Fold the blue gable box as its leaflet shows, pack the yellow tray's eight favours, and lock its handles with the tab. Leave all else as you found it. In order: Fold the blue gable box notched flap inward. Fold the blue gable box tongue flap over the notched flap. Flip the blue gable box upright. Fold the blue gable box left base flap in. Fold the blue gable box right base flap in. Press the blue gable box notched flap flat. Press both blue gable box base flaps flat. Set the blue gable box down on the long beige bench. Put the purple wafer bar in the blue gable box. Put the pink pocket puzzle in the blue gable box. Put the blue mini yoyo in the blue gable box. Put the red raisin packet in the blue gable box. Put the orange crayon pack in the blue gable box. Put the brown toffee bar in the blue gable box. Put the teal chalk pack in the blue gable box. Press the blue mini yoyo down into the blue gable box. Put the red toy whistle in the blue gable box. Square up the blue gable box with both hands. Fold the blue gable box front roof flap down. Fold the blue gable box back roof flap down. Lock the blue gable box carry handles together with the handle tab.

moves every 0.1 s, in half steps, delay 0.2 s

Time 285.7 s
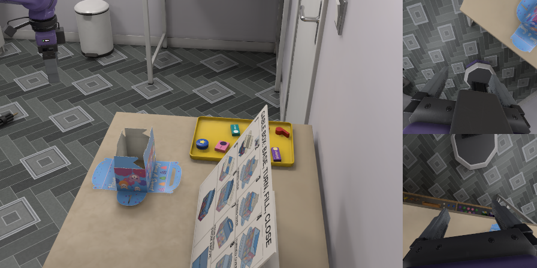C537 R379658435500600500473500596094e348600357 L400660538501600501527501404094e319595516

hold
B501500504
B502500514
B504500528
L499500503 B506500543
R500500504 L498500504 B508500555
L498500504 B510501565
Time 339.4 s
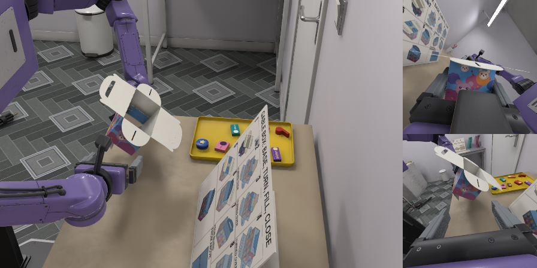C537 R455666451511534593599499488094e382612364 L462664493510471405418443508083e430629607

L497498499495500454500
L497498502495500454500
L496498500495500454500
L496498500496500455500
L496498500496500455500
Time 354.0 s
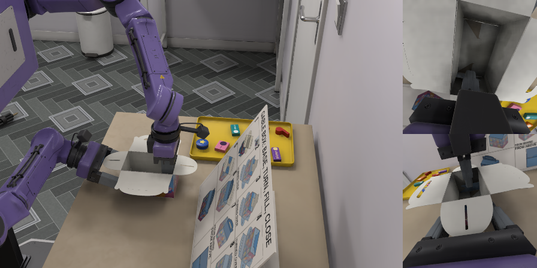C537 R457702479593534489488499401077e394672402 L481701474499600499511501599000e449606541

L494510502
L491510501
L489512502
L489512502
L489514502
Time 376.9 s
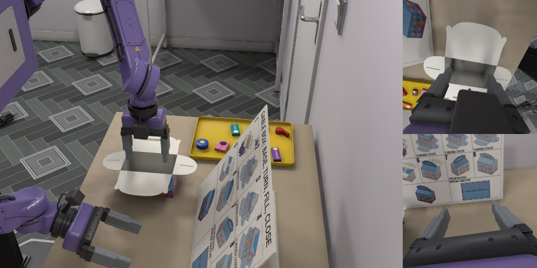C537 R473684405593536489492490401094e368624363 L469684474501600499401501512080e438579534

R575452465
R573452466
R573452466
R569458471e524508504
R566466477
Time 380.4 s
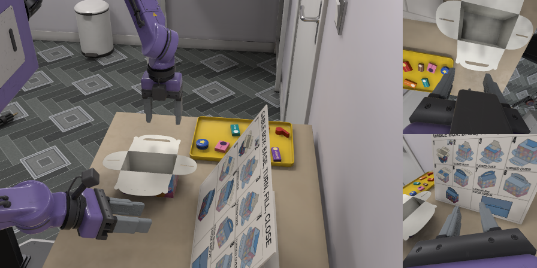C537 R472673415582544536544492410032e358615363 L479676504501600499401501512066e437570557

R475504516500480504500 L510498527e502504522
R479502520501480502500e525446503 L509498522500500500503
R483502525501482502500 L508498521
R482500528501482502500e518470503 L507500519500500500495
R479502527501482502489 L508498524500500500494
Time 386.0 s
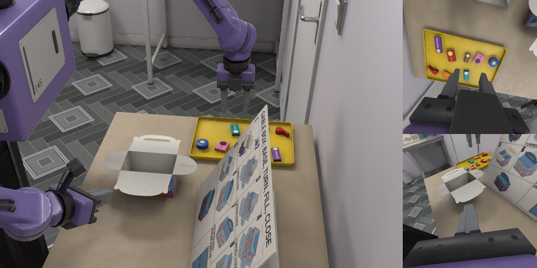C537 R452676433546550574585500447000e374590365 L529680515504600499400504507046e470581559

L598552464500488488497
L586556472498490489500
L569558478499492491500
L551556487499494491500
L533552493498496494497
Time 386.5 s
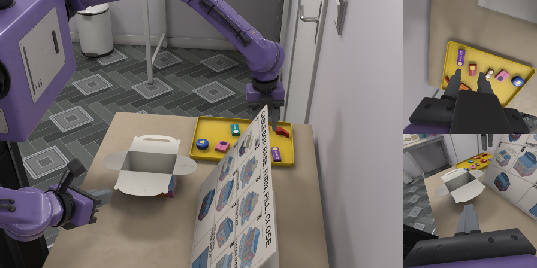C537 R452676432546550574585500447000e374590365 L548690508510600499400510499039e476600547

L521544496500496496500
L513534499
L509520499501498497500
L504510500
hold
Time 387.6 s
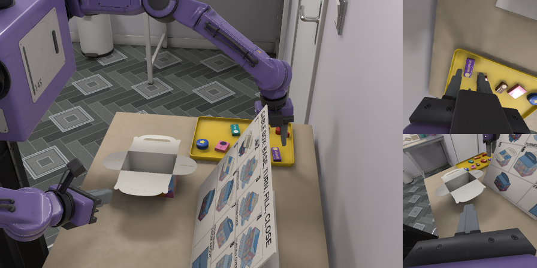C537 R452676432546550574585500447000e374590365 L553699507513599500401513497039e477611542

L505538497
L506540498500500500497
L506538498
L504530500
L504522500
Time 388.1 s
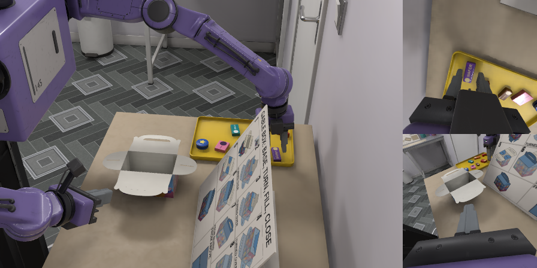C537 R452676432546550574585500447000e374590365 L554706507512599500401512497033e476620539

L503512501
hold
hold
L500502500500500500503
L500500500500500500497
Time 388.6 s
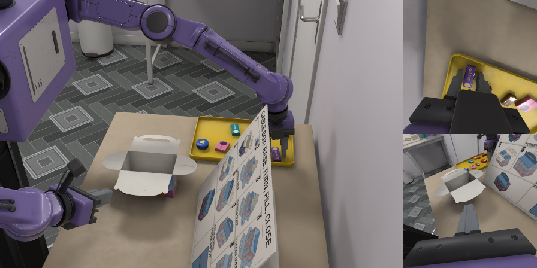C537 R452676432546550574585500447000e374590365 L555709507513599500401513497034e475624537

L500502500500500500497
L500500500499500498497
L500500500500500500497
L501500502500500500497
L500500500500500500497
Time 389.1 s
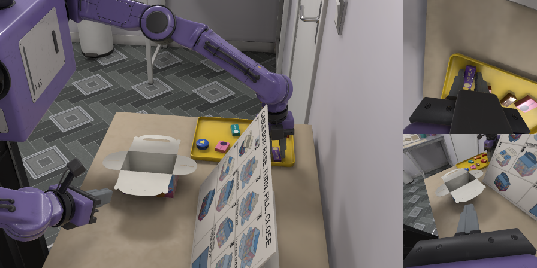C537 R452676432546549574585500447000e374590365 L555709507513599499401513497029e475624537

L500500500500500500497
L500500500500500500497
L500500500500500500497
hold
hold
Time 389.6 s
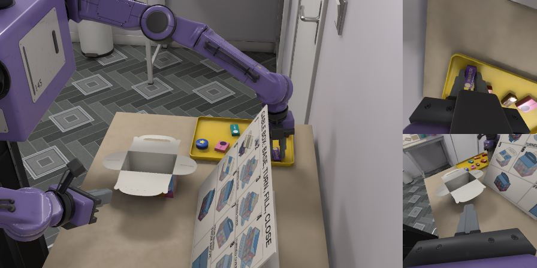C537 R452676433546549574585500447000e374590365 L555709507513599499401513497023e475624537

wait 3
L498498501
L498486501
L497472502
L491450501
L486430500
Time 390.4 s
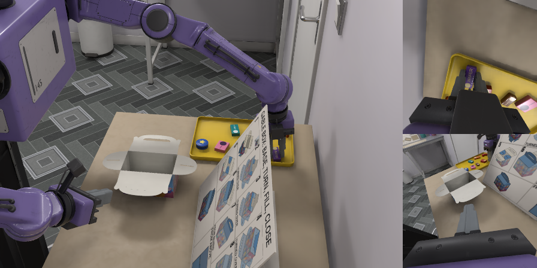C537 R452676432546550574585500447000e374590365 L555706507513599500401513497022e476621538

L472412496499502503500e505396537
L459404491499504503500
L440406483500504504500
L427416478500506504500
L410432469500506507500
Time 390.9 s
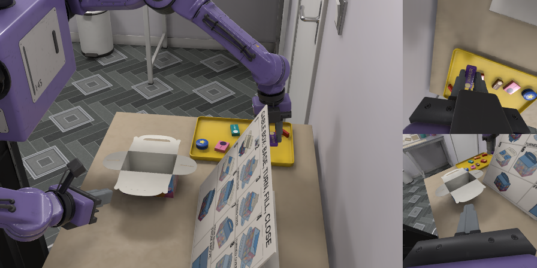C537 R452676433546549574585500447000e374590365 L547689505512599499401512498022e476601545

L397448463500506507500e471412518
L385468459500506507500
L377482455500508507500
L374492454500508507500
L373496452501508509500
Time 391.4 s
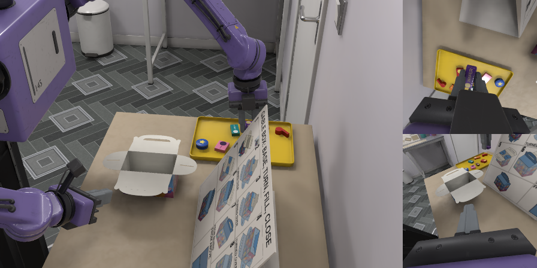C537 R452676433546549574585500447000e374590365 L529681498509600499400509502022e470582548

L372498451501508509500
L372498451501508509500
L372500451e471462473
L373502452502506506500
L376504453502506506500
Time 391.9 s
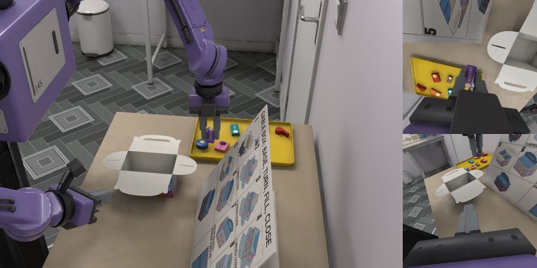C537 R452676432546549574585500447000e374590365 L501680488504600499400504508022e464572543

L380504455500506507500
L391508458
L404512464500504504500
L420520470
L438526477
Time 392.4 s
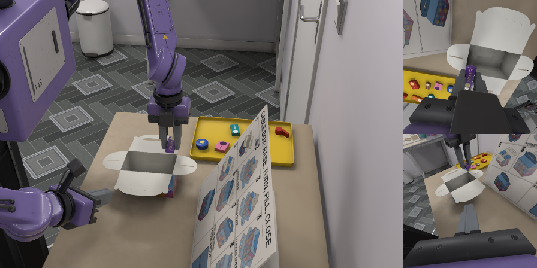C537 R452676432546549574585500447000e374590365 L480682480501600499401501511022e458567535

L459528483
L477526491
L491518496
hold
hold
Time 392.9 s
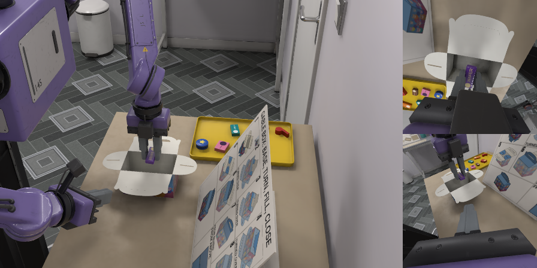C537 R452676432546549574585500447000e374590365 L471687476501600499401501512022e456567529

hold
hold
L496512500
L492526503
L489546502
L491560501e517536478
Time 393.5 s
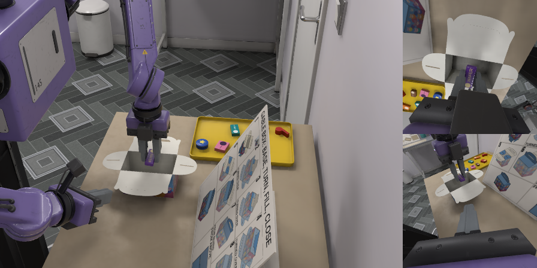C537 R452676432546550574585500447000e374590365 L471689476500600499401500512022e456568528

L494572502e529550482
L497576502e539560490
L498570501e537560495
L501560502e532554499
L499546503
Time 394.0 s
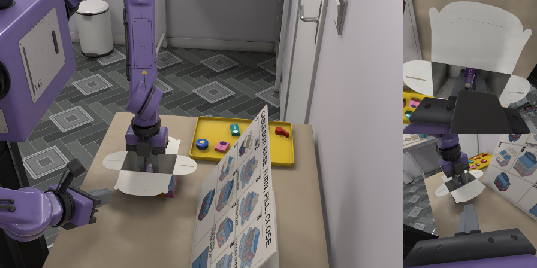C537 R452676432546550574585500447000e374590365 L469704477500600499401500512022e461578525

L500532500e517530501
L498518501
L500508500499500498506
L500502500
hold
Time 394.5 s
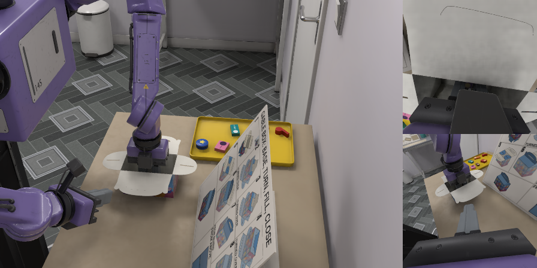C537 R452676432546550574585500447000e374590365 L470709477501600499401501512022e465584525

hold
hold
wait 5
L500488500
L501472502
L501448502
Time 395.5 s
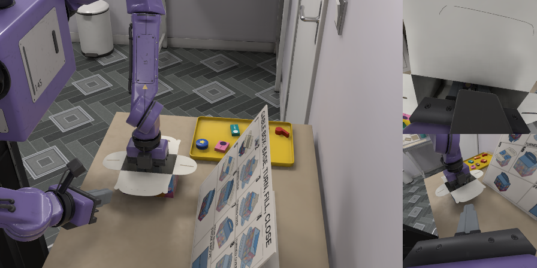C537 R452676432546549574585500447000e374590365 L469709477501600499401501512028e465584524

L500432500
L502420499
L500416500
L504422502501498502500
L507434507501496502503e494468544
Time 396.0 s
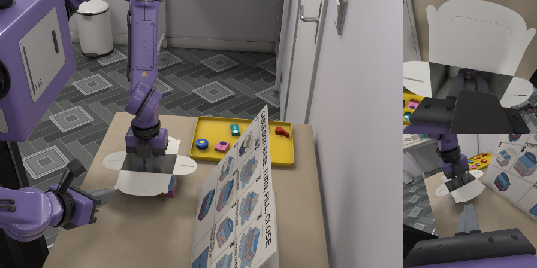C537 R452676432546549574585500447000e374590365 L470697477501600499401501511028e462575530

L518446517499488503500
L533456529500480500503
L550468542500470500500
L561478552500462500500
L567488554500458500500
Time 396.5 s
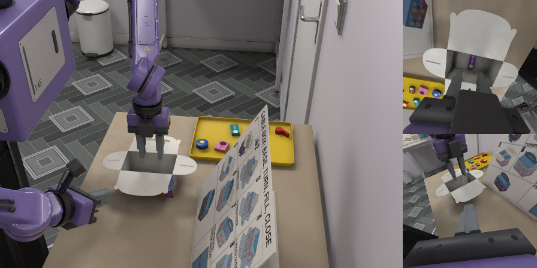C537 R452676432546549574585500447000e374590365 L473685480501600499400501504034e461569539

L566494556500454500504
L562498553500454500500
L558500551500454500500
L556500548500454500500
L555500546500454500504
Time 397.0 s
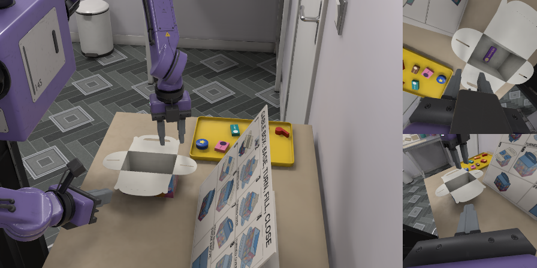C537 R452676433546549574585500447000e374590365 L486683491501600499403501474038e462568546

L555502546500452500500e506506520
L557502545502454499503
L556504548502454499500
L558504546500454500500
L556508548500454500500
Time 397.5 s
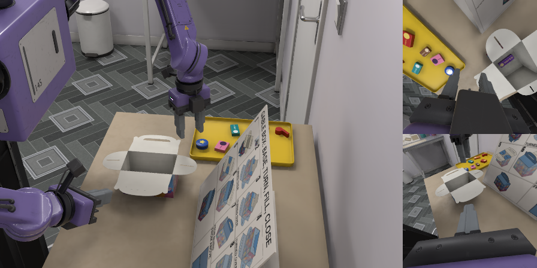C537 R452676433546550574585500447000e374590365 L499683501501600499419501442045e463569550

L559512548500454500505
L560522550500454500500
L560530550500454500500
L555544546500456500500
L546554539500462500500
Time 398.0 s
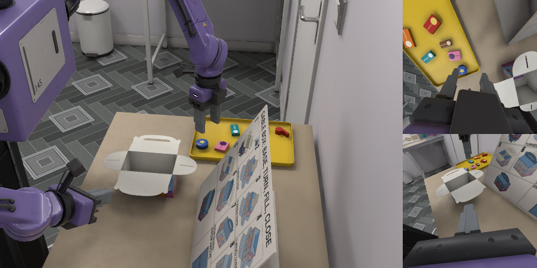C537 R452676432546549574585500447000e374590365 L509686510501600500439500421050e465573552

L531560527502470499500
L521558518502478499505
L511548510
L505536504499494498497
L501522502
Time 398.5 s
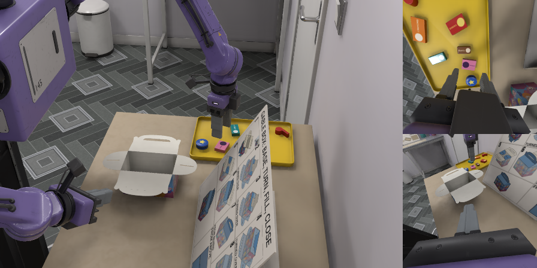C537 R452676433546550574585500447000e374590365 L517696517501600500459501409055e470581551

hold
hold
hold
hold
hold
hold
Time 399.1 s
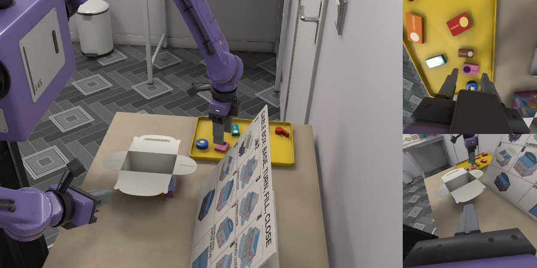C537 R452676432546550574585500447000e374590365 L517700517501600500461500408053e471582550

L500512500500500500503e504510502
L500524500500498500500
L499538498500498500497
L500542500
L500540500500498500500
L500530500
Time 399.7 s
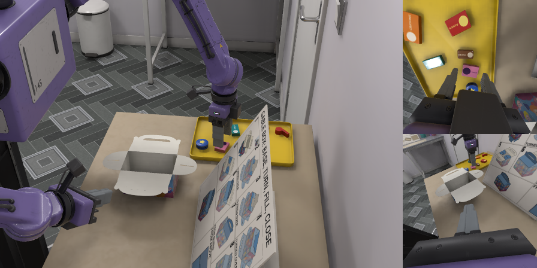C537 R452676433546550574585500447000e374590365 L517704517501600500461500408053e472586549

L500518500
hold
L500504500500500500503
hold
L500500500500500500497
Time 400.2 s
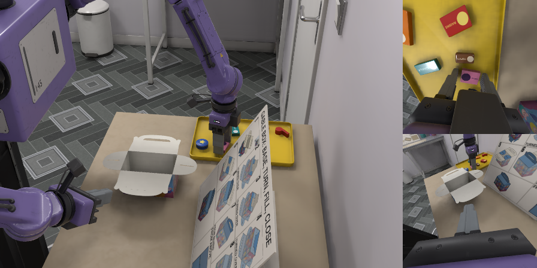C537 R452676432546550574585500447000e374590365 L517709517501600500462500407055e473589549

hold
L500500500500500500497
hold
L500500500500500500497
hold
